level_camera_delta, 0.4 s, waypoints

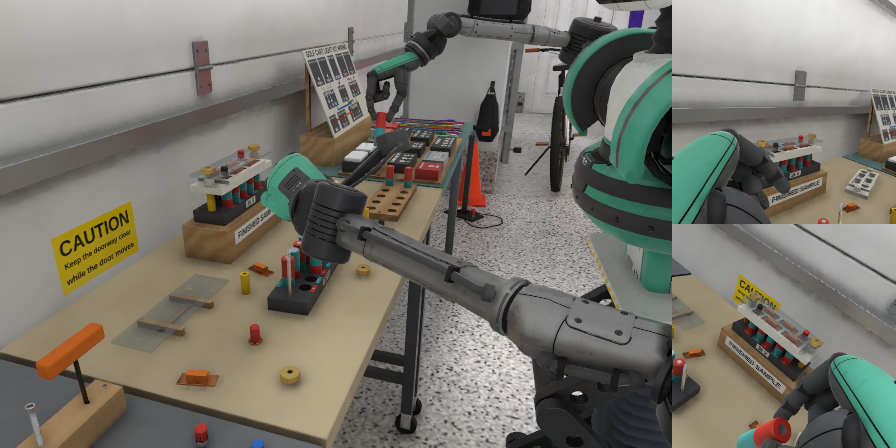R 95 197 1058, -12 96 -26, -99 -12 -1, 6, tips 18 33 124, 17 62 125, 6 45 62, -10 43 56, -22 42 51. L -23 233 665, 22 55 80, 71 48 -52, 20, tips 16 -23 124, 16 -71 125, 6 -43 74, -10 -40 66, -22 -39 60. Base. Camera 1298, 0 38 92, 100 0 0

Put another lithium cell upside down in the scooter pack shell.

R480503449467493516494t502527488i504473487m500499501r500500500l501500500 L507486551537500490499t500500500i500500500m500500499r500500500l500500500 B500500500
